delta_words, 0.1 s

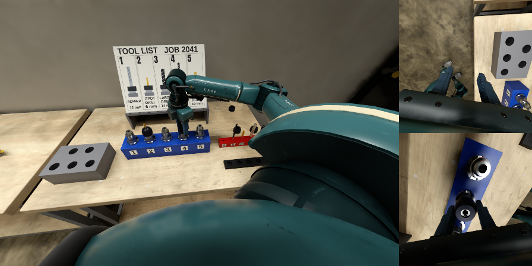R -73 397 415, 0 100 0, 62 0 -79, 41. L -502 282 102, 0 100 0, 17 0 99, 50. Base. Head -40 46. Camera 1334, 0 72 70, 100 0 0

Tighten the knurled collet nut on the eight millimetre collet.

R right 1 up 1 away 1 cw 13 close 6 L right 0 tipaway 0 B500500500 E500500
